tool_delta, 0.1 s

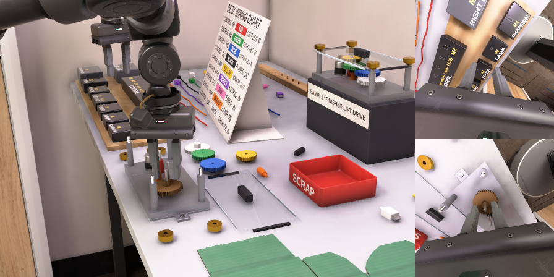R -91 410 939, 0 100 0, -99 0 10, 28. L -240 319 1390, 0 100 0, -81 0 -59, 35. Base. Camera 1272, -1 35 94, 100 3 0

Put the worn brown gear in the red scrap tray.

R501500508500500500500 L500500499 B500500500
